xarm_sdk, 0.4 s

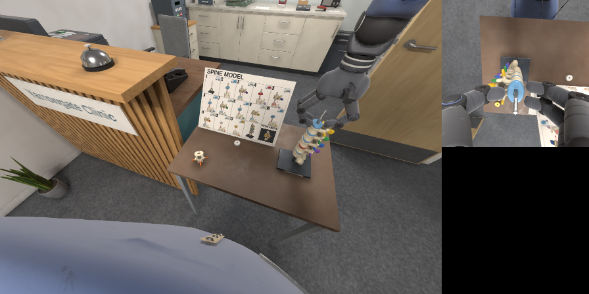R 595 -103 241, 0 -2 -100, -8 100 -2, 34, tips 0 -30 158, 15 27 160, -15 27 160. Base. Camera 124 28 575, 57 27 -78, 43 -90 0
arm.set_servo_cartesian([595.3, -102.7, 240.7, -178.6, -0.2, -175.2])
arm.set_gripper_position(191)
arm.move_thumb(0.0, -29.7, 158.5)
arm.move_index(15.2, 27.1, 159.7)
arm.move_middle(-15.2, 27.0, 159.9)
base.move(0.0, 0.0, 0.0)

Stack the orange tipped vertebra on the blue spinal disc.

arm.set_servo_cartesian([596.1, -102.9, 250.3, -178.6, -0.2, -175.2])
arm.set_gripper_position(209)
arm.move_thumb(0.0, -30.1, 158.5)
arm.move_index(15.2, 30.3, 159.7)
arm.move_middle(-15.2, 29.4, 159.9)
